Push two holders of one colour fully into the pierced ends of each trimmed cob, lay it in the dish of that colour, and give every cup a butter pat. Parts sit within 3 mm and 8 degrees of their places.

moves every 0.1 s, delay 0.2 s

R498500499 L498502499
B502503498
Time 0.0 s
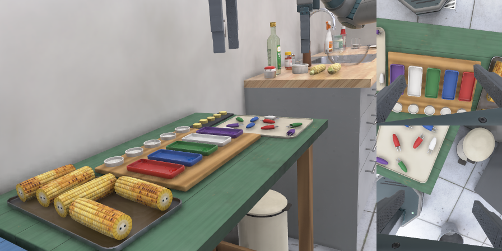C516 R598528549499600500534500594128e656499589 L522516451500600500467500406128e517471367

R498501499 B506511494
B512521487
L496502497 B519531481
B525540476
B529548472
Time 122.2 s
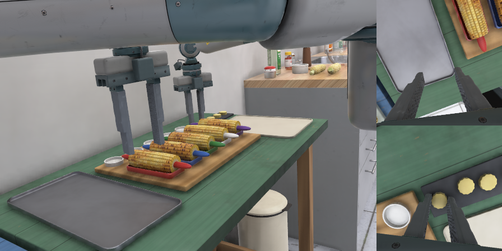C516 R500582543500600501591500542029e584501541 L475556404500600500576500565057e445494324

R474484466
R470494463
R474502468
R482504477
R491502487
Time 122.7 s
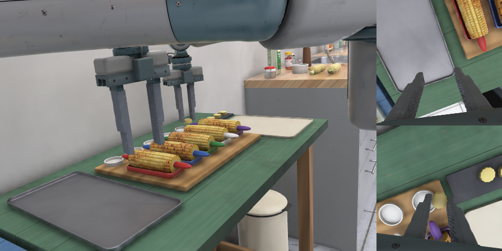C516 R492575533500600501591500542029e576498538 L475556404500600500576500565057e445494324

R496501493
hold
hold
R501499499
hold
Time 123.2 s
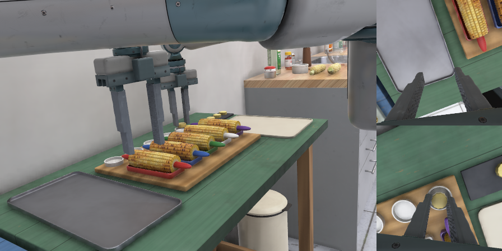C516 R487576526500600501591500542029e571499536 L475556404500600500576500565057e445494324

hold
hold
hold
R501499500
R502499501
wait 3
R501503499
R501507499
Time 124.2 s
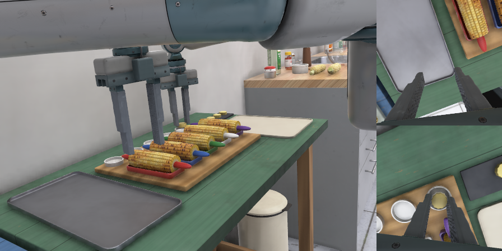C516 R487576527500600501591500542029e571499536 L475556404500600500576500565057e445494324

R501509499
R501507499500500500508
hold
hold
hold
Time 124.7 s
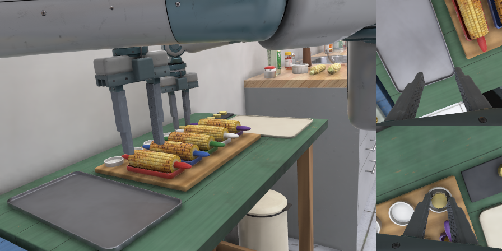C516 R488579526500600500591500542037e571501536 L475556404500600500576500565057e445494324

R501498500
R502494502500501500500
R504490506500504500500
R512486516500513501500
R520487527500524501500e519491508
R529491539500535500500
R534497547499542500504 L501499500
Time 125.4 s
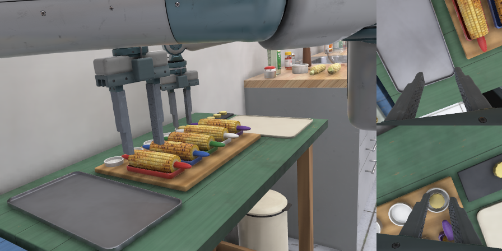C516 R488577528500600501592500540037e572500537 L475556404500600500576500565057e445494324

R537502551500544500500
R536504549500543500500
R529504539500534500500
R520502527500525500500
R510501514501513500500
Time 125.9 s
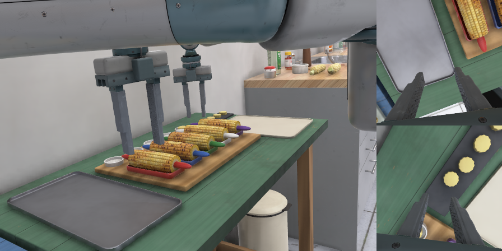C516 R502576548500600500598500479041e586498542 L475556404500600500576500565057e445494324

R505499505501506500500
hold
R501499499
hold
hold
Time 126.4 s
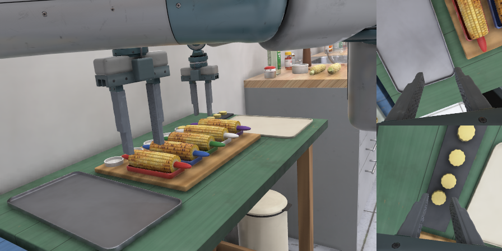C516 R507577556500600500590500457041e590499543 L474556404500600500576500565057e445494324

hold
hold
R500499498
hold
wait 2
R500505499
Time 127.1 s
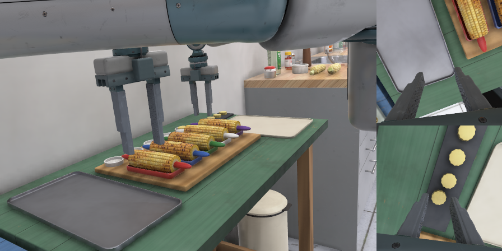C516 R506577555500600501591501458041e590499543 L475556404500600500576500565057e445494324

R500511499
R500513499
R500511498
R501507498
hold
hold
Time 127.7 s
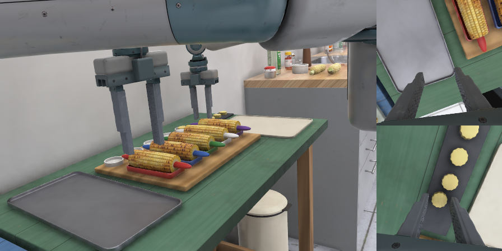C516 R506581555500600501591500458041e589501543 L474556404500600500576500565057e445494324

R501499499500500500486
hold
hold
hold
R500498499
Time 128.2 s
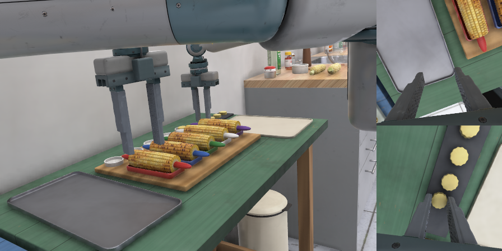C516 R506582555500600501591500458029e589501543 L475556404500600500576500565057e445494324

R499493497
R496486494
R488479482500502500500
R479477468500504500500
R469482453500505500500
R461489442500506500500e462494488
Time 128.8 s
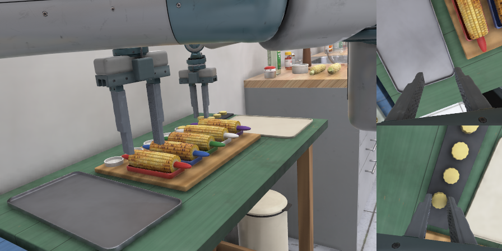C516 R504577552500600500590500457029e588500543 L475556404500600500576500565057e445494324

R458495438500507500500e456495485
R457498438500507500500
R458501440500507500500
R459503443500506500500
R468504454500505500500
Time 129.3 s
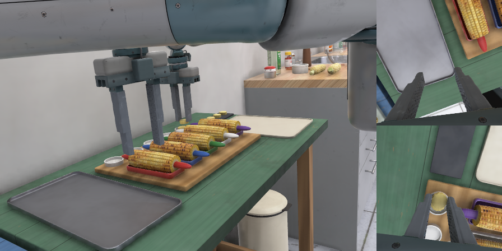C516 R489574529500600501586500449029e573497537 L474556404500600500576500565057e445494324

R478505468
R489503483500502501500
R496501491
R499500497
hold
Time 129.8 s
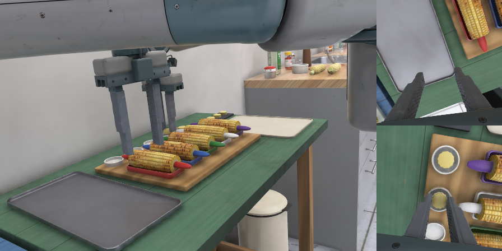C516 R477576510500600501582500443029e559498529 L474556404500600500576500565057e445494324

hold
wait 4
R502498500
hold
hold
R502499500
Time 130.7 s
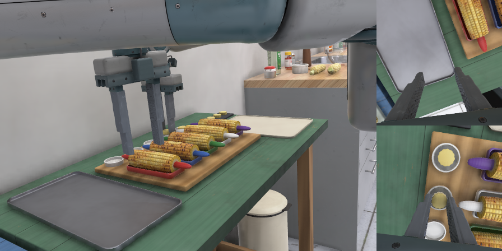C516 R476576509500600501582501443029e558499529 L474556404500600500576500565057e445494324

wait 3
R501503500
R501507499
R501509499
R501507500500500500509
hold
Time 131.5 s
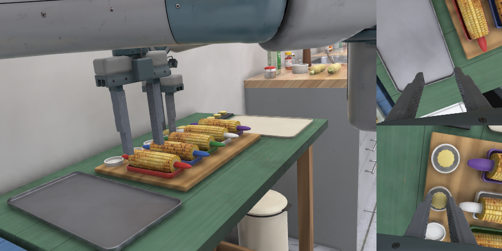C516 R477577510500600501582501443029e559499529 L474556404500600500576500565057e445494324

R501501500
hold
R501498499
R501493499
R501486500
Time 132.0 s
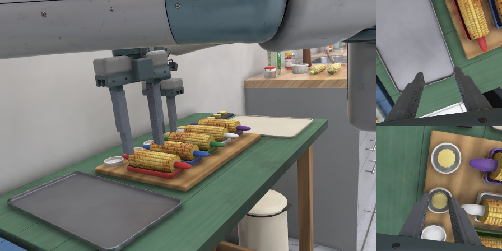C516 R476579510500600501582501443038e558500529 L474556404500600500576500565057e445494324

R502478502
R504474505
R513479516
R524487528500500500503
R534494543
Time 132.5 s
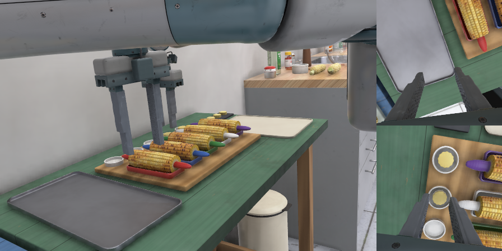C516 R477572511500600501582501443038e559497529 L474556404500600500576500565057e445494324

R541497552
R545501557
R546504557
R545508557e540503514
R545510557
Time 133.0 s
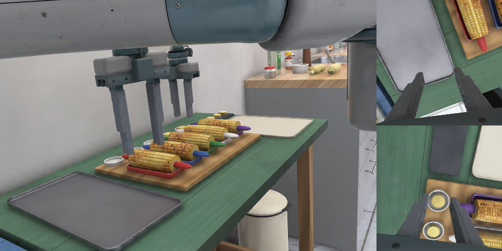C516 R491570531500600501582501443041e574496537 L475556404500600500576500565057e445494324

R544511556
R543511552
R534509541
R524506529
R512502515
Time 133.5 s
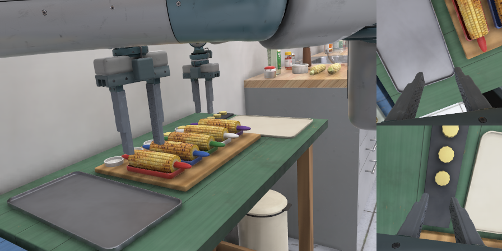C516 R509575557500600500582500443041e591498544 L475556404500600500576500565057e445494324

R505500506
hold
hold
hold
hold
hold
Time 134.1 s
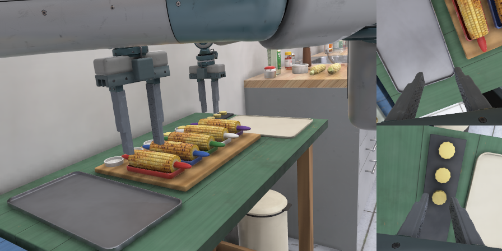C516 R513577563500600501582501443041e596499545 L475556404500600500576500565057e445494324

R500498498
hold
R500499498
hold
R500499499
hold
R500500499
R501505499
R501512498
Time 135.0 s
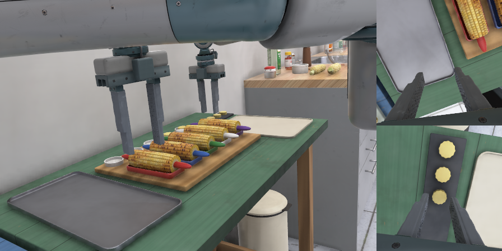C516 R513576562500600501582501443041e595499545 L475556404500600500576500565057e445494324

R501514498
R501513499
R501508500
hold
hold
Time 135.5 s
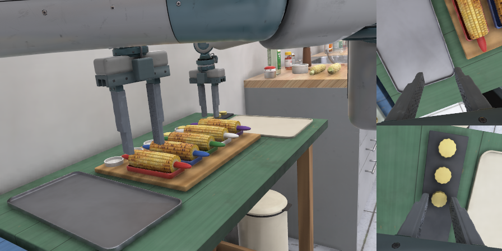C516 R513581562500600501582500443041e595501544 L475556404500600500576500565057e445494324

R501499499500500500486
hold
hold
hold
R500498499
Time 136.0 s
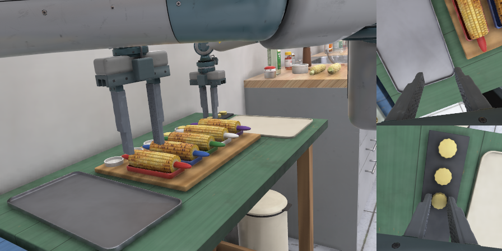C516 R513582562500600501582500443029e595502544 L475556404500600500576500565057e445494324

R499493497
R496486493
R487477481
R477472467
R466476451e470487494
R458484440
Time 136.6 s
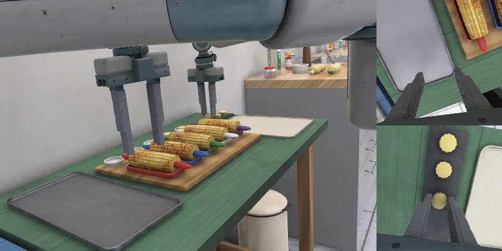C516 R511577559500600501582501443029e594500544 L475556404500600500576500565057e445494324

R454493436
R453498436
R452500437
R452499436
R452499436
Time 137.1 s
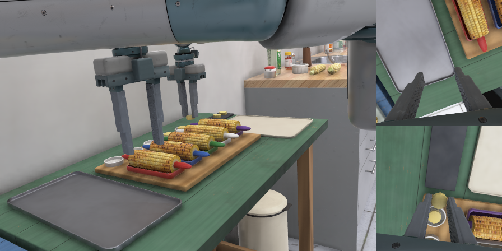C516 R493572533500600501582500443029e579496540 L474556404500600500576500565057e445494324

R453499437 L501499499
R455503439e446502468
R458506443
R468508455
R478507469
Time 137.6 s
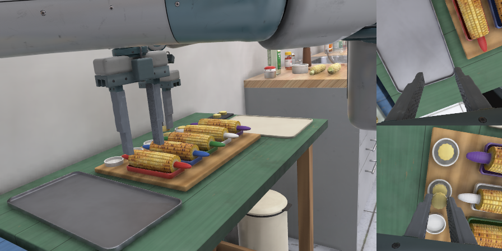C516 R473573504501600501582500443029e556497527 L474556404500600500576500565057e445494324

R489505484
R495502492
hold
hold
hold
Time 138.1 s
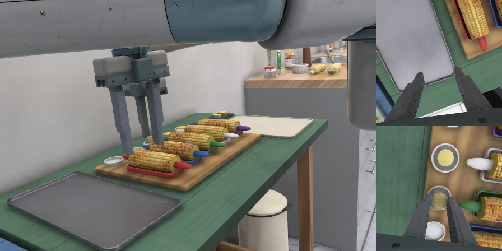C516 R465576493500600501582500443029e546499519 L474556404500600500576500565057e445494324

hold
hold
R502499501
hold
R502499501
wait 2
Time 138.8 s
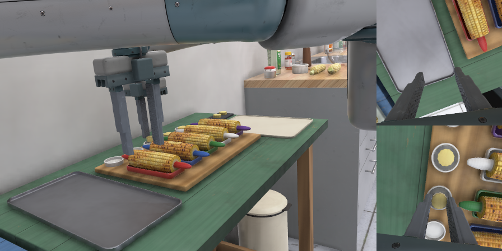C516 R465576493500600501582500443029e546499519 L474556404500600500576500565057e445494324

R502503500
R502507501
R502509501
R501507501500500500508
hold
R501501499
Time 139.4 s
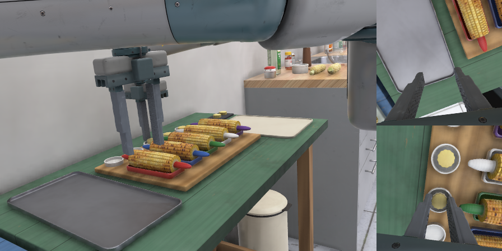C516 R466578494500600501582500443029e546500519 L474556404500600500576500565057e445494324

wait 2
R501499500
R501498500
R501493500
R502486501
R507478507
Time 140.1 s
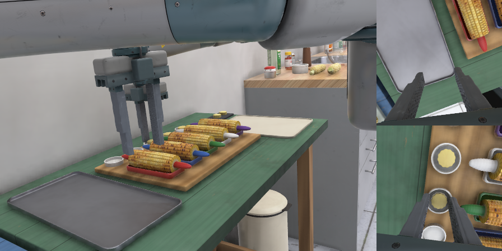C516 R466579494500600501582500443037e546501519 L474556404500600500576500565057e445494324

R514473516
R527478534
R538486549500500500504
R547495560
R549498564
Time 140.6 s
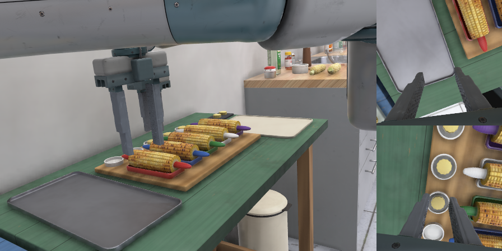C516 R469571499500600501582501443037e550496523 L474556404500600500576500565057e445494324

R551500566
R552502566
R552503566e549502520
R551505567e546502516
R551507567e543502513
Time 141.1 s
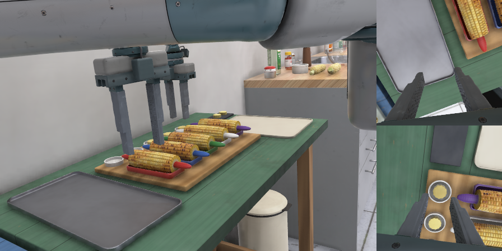C516 R489570527500600501582501443041e573496537 L474556404500600500576500565057e445494324

R552510567
R551510564
R548509560
R538506547
R526504532
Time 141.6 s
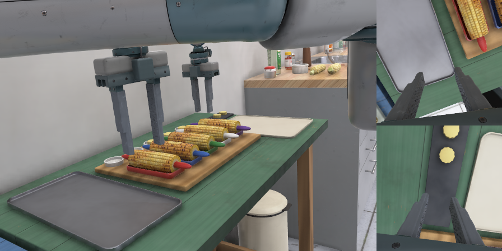C516 R507573555500600500582500443041e593497544 L475556404500600500576500565057e445494324

R513501516
R506500506
hold
hold
hold
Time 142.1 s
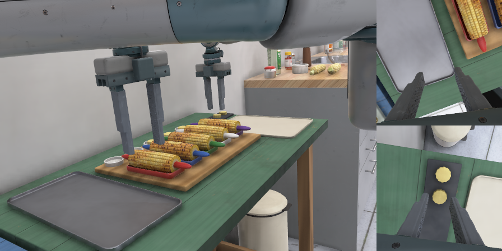C516 R520576572500600500582500443041e600499545 L475556404500600500576500565057e445494324

hold
hold
R499498498
hold
hold
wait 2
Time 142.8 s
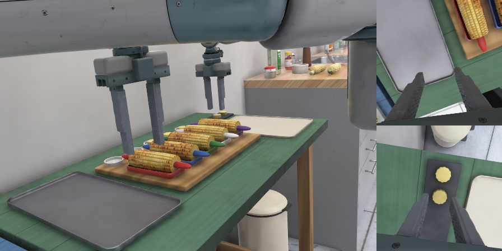C516 R519576572500600501582500443041e599499545 L475556404500600500576500565057e445494324

R501506499
R501513499
R501517499
R501515499
R500509499
R500504498
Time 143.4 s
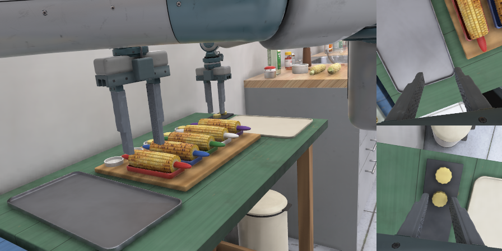C516 R520581572500600501582500443041e599501545 L475556404500600500576500565057e445494324

hold
R501499498500500500486
hold
hold
hold
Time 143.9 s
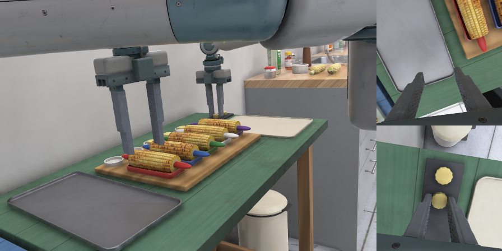C516 R519583572500600501582500443029e599502545 L475556404500600500576500565057e445494324

R501497499
R500492497
R496486493
R486479481
R475476467
R463480451e473489496 Le500501502
R456487440
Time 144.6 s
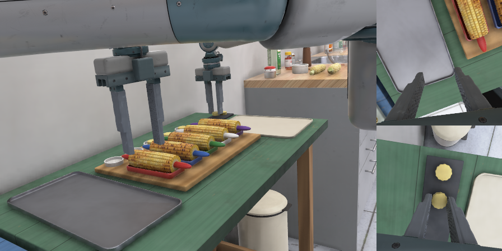C516 R518579570500600501582500443029e598500545 L475556404500600500576500565057e445494324

R453494435
R452498434
R451500434
R451500434
R451500435
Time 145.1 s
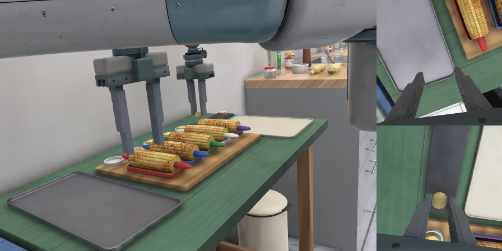C516 R501574545500600501582500443029e585497542 L474556404500600500576500565057e445494324

R452499436
R452499435e446499472
R452499434
R451498434
R452499435
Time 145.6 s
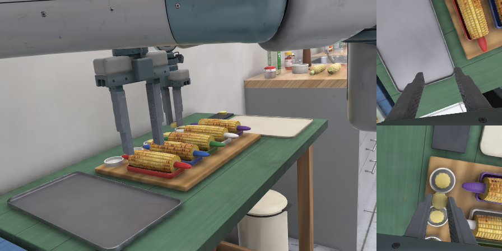C516 R480574516501600501582500443029e562498531 L474556404500600500576500565057e445494324

R454501436
R458503438
R468504451
R479504467
R489503483
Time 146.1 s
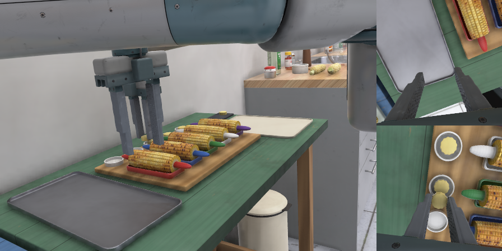C516 R460575486501600501582500443029e540499513 L474556404500600500576500565057e445494324

R495502492
R499500497
R501499500500500501500
hold
hold
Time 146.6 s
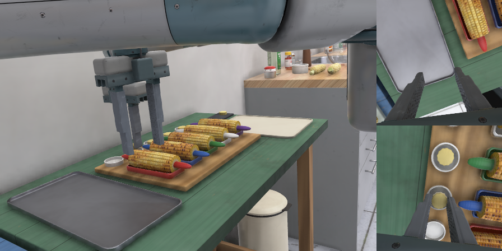C516 R454576477500600501582500443029e533500505 L474556404500600500576500565057e445494324

hold
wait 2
R502499501
R503499501
hold
hold
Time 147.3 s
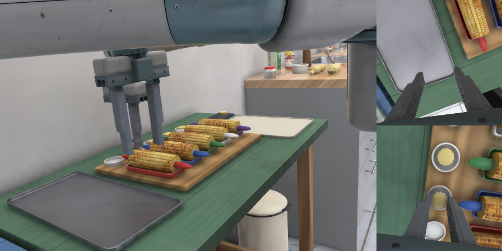C516 R454576477500600501582501443029e534500506 L474556404500600500576500565057e445494324

hold
R501503499
R500507499
R500509499
R501507500500500500508
hold
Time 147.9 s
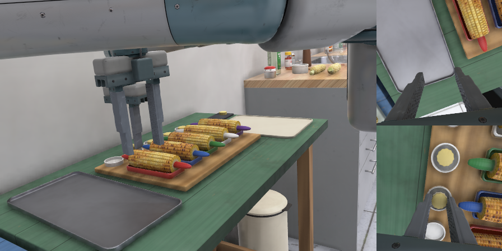C516 R455577477500600501582501443029e534500506 L474556404500600500576500565057e445494324

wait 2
R501499500
R501494500
R502487501
R506477506
R514472515
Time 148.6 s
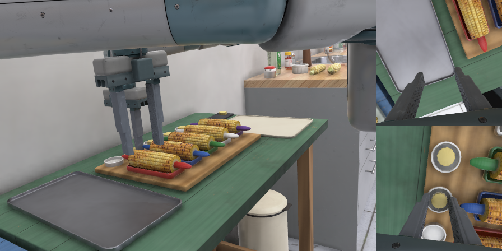C516 R454579477500600501582500443037e534501506 L474556404500600500576500565057e445494324

R525476530
R535485544500500500504
R543495555
R547498560
R548499561
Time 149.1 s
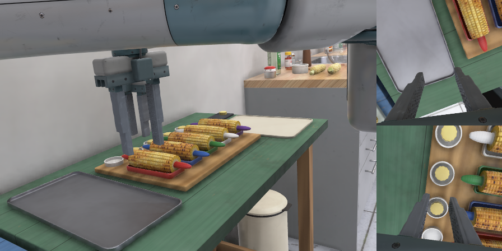C516 R461570486500600501582501443041e541496514 L474556404500600501576500565057e445494324

R548497560
R547498560
R547500561e547500525
R547503562e547501522
R546504563e544502519
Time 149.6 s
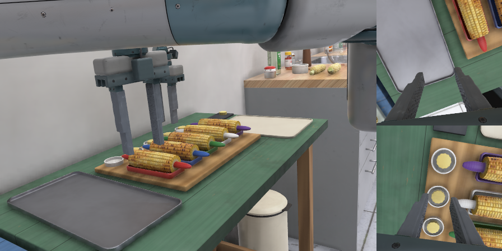C516 R478570510500600501582501443041e562496531 L474556404500600500576500565057e445494324

R546505562e542503516
R545506561e539503513
R546507560
R546506560
R546505559
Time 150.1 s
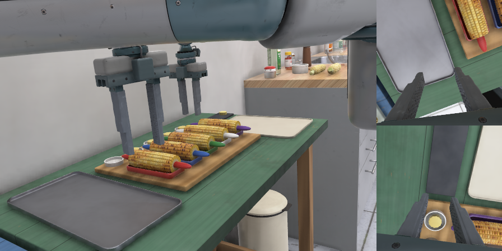C516 R498572542500600501582501443041e583496541 L475556404500600500576500565057e445494324

R546505558
R546506556
R544506552
R535505542
R524504529
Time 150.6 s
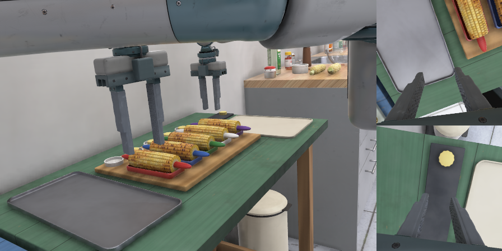C516 R515574566500600500582500443041e598498545 L475556404500600500576500565057e445494324

R513502515
hold
hold
R500498499500500500500
hold
